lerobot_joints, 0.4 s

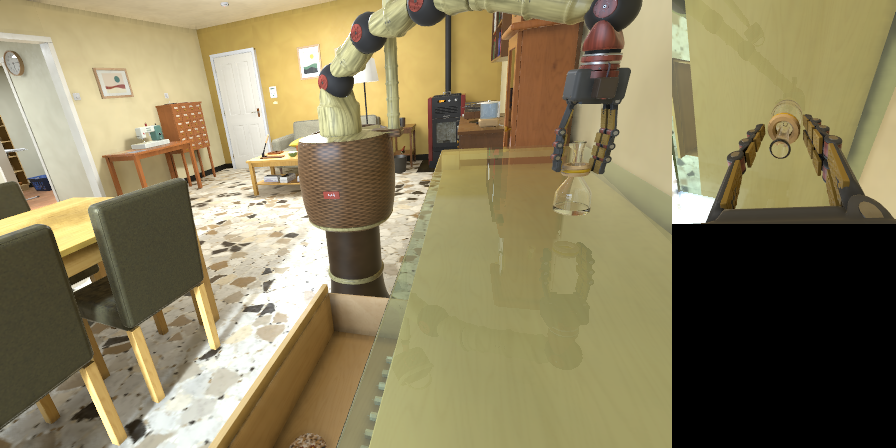R joints -57 56 15 39 -4 74 49, 477 671 593, 2 -9 -100, -17 98 -9, 62. Torso joints 306. Camera 1330 453 784, -87 -34 -35, -33 94 -11
{"j1.pos": -57.5, "j2.pos": 56.3, "j3.pos": 14.9, "j4.pos": 38.6, "j5.pos": -3.6, "j6.pos": 73.5, "j7.pos": 48.6, "grip.pos": 47, "t1.pos": 305.5}

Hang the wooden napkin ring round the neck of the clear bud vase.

{"j1.pos": -57.9, "j2.pos": 53.9, "j3.pos": 15.4, "j4.pos": 40.2, "j5.pos": -3.6, "j6.pos": 73.9, "j7.pos": 49.0, "grip.pos": 61, "t1.pos": 305.6}
